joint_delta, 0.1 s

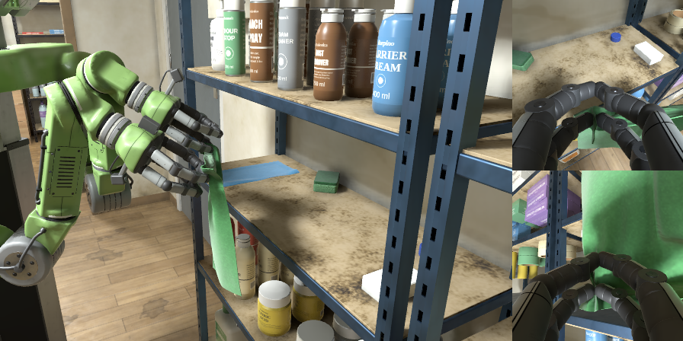R joints -22 -15 84 95 119 136 42, 517 -67 187, 83 16 -53, -18 98 0, 0, tips 18 -3 147, 18 6 149, -18 4 147, -18 -10 147. L joints -41 -8 88 86 66 151 -141, 477 86 220, 82 22 -53, 26 -97 0, 0, tips 18 2 147, 18 -7 148, -18 -10 148, -18 5 148. Torso joints 477. Camera 818 -678 452, -28 90 -34, 95 30 0

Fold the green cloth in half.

R501500499500501499498500t500529480i500457467m500460471r500540473 L501499500500500499499501t500472481i500541470m500542471r500459469
